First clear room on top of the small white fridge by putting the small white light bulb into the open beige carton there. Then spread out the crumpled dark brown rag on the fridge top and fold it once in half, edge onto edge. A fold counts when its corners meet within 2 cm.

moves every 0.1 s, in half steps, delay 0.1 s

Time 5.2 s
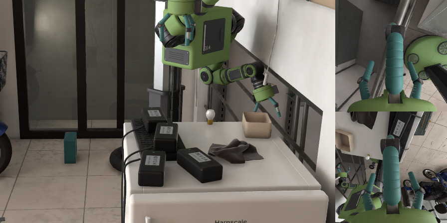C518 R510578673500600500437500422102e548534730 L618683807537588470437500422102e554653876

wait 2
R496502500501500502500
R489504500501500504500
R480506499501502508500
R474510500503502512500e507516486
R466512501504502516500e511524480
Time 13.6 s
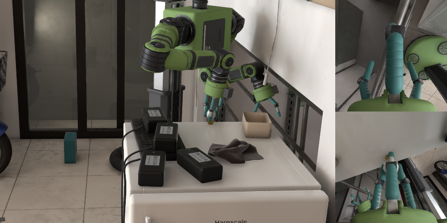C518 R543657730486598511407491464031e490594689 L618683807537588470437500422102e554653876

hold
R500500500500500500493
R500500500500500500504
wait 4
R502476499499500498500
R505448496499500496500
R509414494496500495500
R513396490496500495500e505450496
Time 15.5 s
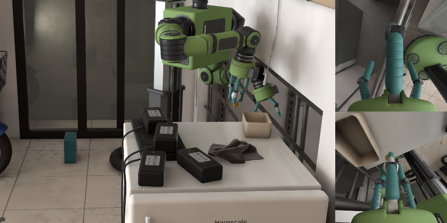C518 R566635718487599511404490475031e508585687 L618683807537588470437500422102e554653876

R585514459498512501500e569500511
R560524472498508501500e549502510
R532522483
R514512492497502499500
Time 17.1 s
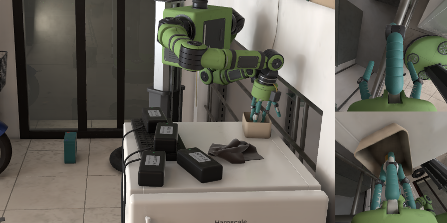C518 R583654710486598511402488483031e522593690 L618683807537588470437500422102e554653876

hold
hold
hold
hold
R500478500
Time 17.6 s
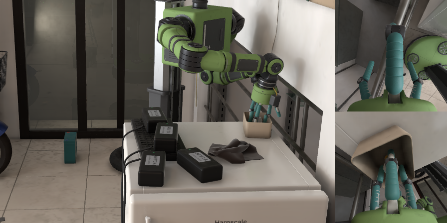C518 R583656710486598511402488483044e522594690 L618683807537588470437500422102e554653876

R500452500
R496420495
R487406488499502498526
R465420467493510494500
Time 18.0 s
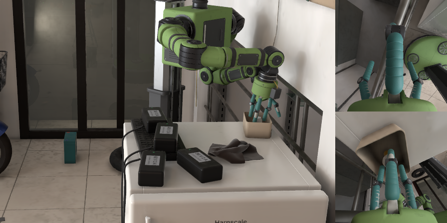C518 R582648710486599511402488483044e522591690 L618683807537588470437500422102e554653876

R445444444489518489540
R429476430486522486532
R426492424485522484520
R435502435486518486500
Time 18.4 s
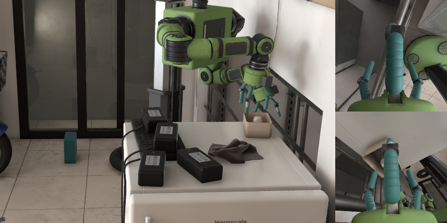C518 R574639701494600506400494493093e511586688 L618683807537588470437500422102e554653876

R450504451489514489500
R471502471493510494500
hold
hold
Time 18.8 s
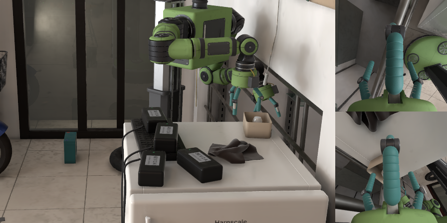C518 R566639693500600500400500501102e496586688 L618683807537588470437500422102e554653876

hold
hold
R495500472500516500490
R491500441500536500473e489494500
R487500402500560500500e487492501
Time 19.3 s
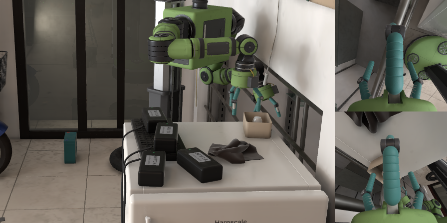C518 R565639691500600500400500505092e495586688 L618683808537588470437500422102e554653876

R484500379500574500475
R483498367500582500500
R482500363500584500477
R485506366498584501500
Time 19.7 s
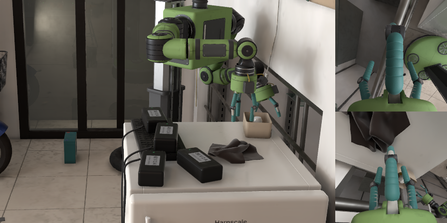C518 R563639674500600500408500540057e495585688 L618683807537588470437500422102e554653876

R485514372498584501489
R489532388498574501500
R494548403497564499496
R498558425497550499500
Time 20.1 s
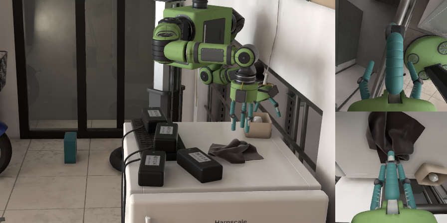C518 R560641653500600501437499578036e500586687 L618683807537588470437500422102e554653876

R500556442498540501500
R501540465498526501500
hold
hold
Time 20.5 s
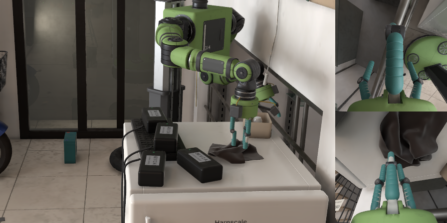C518 R560650642500600501460499592032e508590688 L618683807537588470437500422102e554653876

hold
R500500500
hold
R502502499500488500504
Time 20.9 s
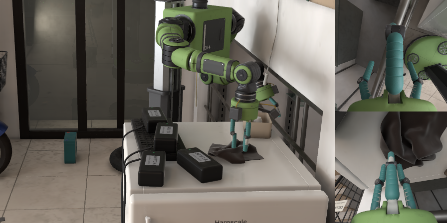C518 R560650642500600500461500592032e508590688 L618683807537588470437500422102e554653876

R503506497500466500500
R505508496500444500505
R506510493500432500500
R506514493500434500500
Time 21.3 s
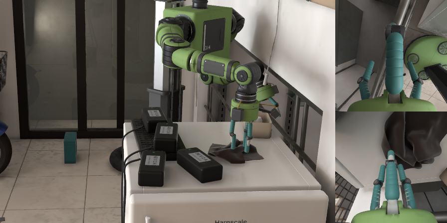C518 R561651641500600500443500582039e509590688 L618683807537588470437500422102e554653876

R505520496500444500500
R503528497500462500500
R501534497500478500500
R500532500500492500503
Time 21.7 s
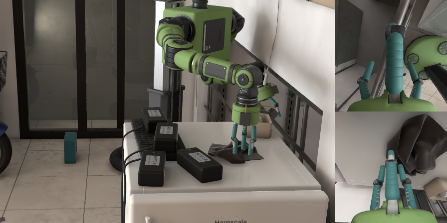C518 R561654640500600500422500563039e511592688 L618683807537588470437500422102e554653876

R500520500
hold
hold
hold
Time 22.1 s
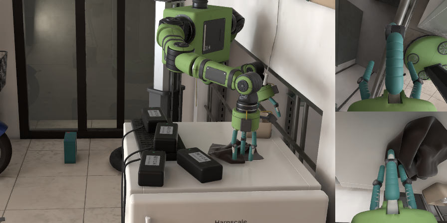C518 R561658640500600500420500560043e511593688 L618683807537588470437500422102e554653876

hold
hold
R500500500500500500490
hold
hold
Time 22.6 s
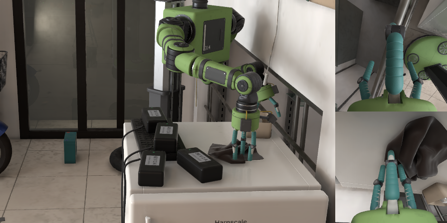C518 R561658640500600500420500560033e511593688 L618683807537588470437500422102e554653876

hold
R500500500500500500490
hold
hold
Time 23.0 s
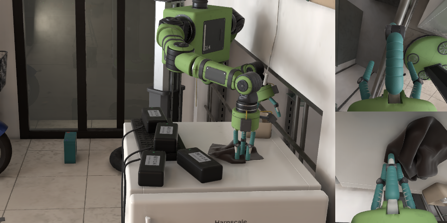C518 R561658640500600500420500560022e511593688 L618683807537588470437500422102e554653876

hold
R500500500500500500491
hold
R500502500
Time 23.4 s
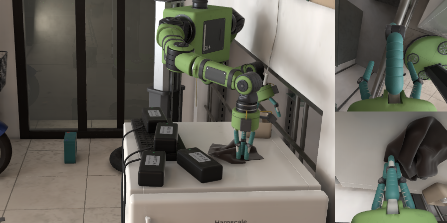C518 R561658640500600500420500560013e511593688 L618683807537588470437500422102e554653876

hold
R500502500500500500493
hold
R500502500
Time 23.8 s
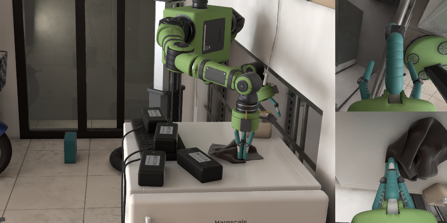C518 R561658640500600500420500560005e511593688 L618683807537588470437500422102e554653876

hold
hold
hold
R496482480497506499500
R493466460494510496500
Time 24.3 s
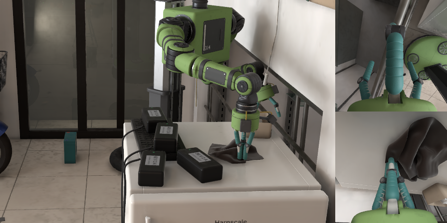C518 R561658640500600500420500560004e511593688 L618683807537588470437500422102e554653876

R488452444491514495500
R487456447492514497500
R491468462
hold
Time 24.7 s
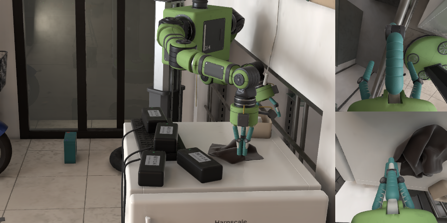C518 R559652632502600496425504566004e513591688 L618683807537588470437500422102e554653876

hold
hold
hold
R496494478492508497500
R490490459484516493500
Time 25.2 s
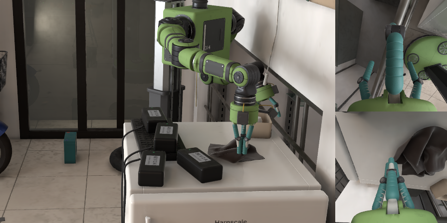C518 R559650630502600495426505567004e515590688 L618683807537588470437500422102e554653876

R484484439477524490500
R482482434473528487500
R481480432473528485500
R481480432474528484500
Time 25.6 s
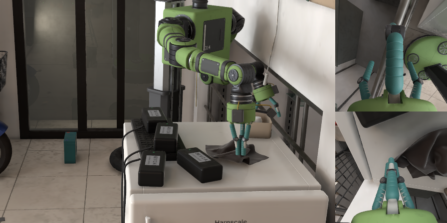C518 R557648621506598483435517574004e513589688 L618683807537588470437500422102e554653876

R484482438477524486500
R485484446480522487500
R490490463486514491500
hold
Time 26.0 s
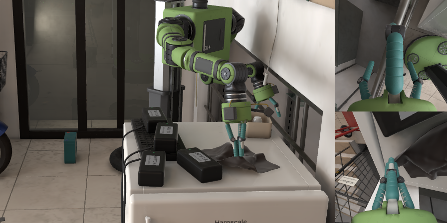C518 R554645611511595469448532580004e511589688 L618683807537588470437500422102e554653876

hold
hold
hold
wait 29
R500496489497516493500
